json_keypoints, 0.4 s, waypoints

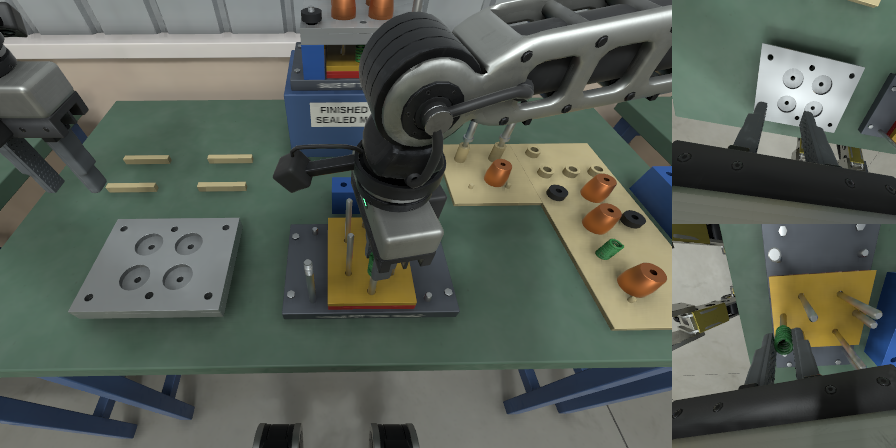R 302 -48 113, 0 0 -100, 98 19 0, 20. L 370 300 173, 0 0 -100, 0 -100 0, 39. Base. Head 0 52. Camera 115 0 418, 62 0 -79, 0 -100 0
{"right": {"points": [301.5, -48.3, 233.2, 282.4, -51.7, 113.2, 321.2, -44.3, 113.3]}, "left": {"points": [369.7, 299.6, 293.4, 370.0, 270.1, 173.4, 370.0, 329.4, 173.5]}, "base": [0.0, 0.0, 0.000], "head": [0.001, 0.907]}

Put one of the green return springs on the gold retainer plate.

{"right": {"points": [300.9, -48.6, 218.3, 291.4, -50.2, 98.2, 311.0, -46.4, 98.3]}, "left": {"points": [369.6, 299.6, 293.0, 369.9, 270.2, 173.0, 370.0, 329.4, 173.1]}, "head": [0.000, 0.906]}
